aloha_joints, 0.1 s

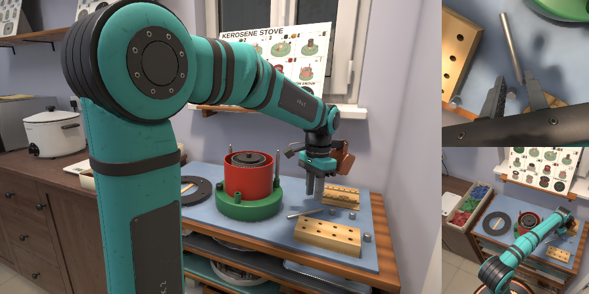R joints 5 -3 113 -1 72 29, 598 -57 81, -4 -2 -100, 56 83 -4, 27. Camera -87 -268 449, 73 61 -31, 63 -78 -3
[0.096, -0.046, 1.975, -0.025, 1.250, 0.505, 0.25]

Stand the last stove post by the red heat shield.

[0.173, 0.102, 1.833, 0.108, 1.508, 0.390, 0.25]
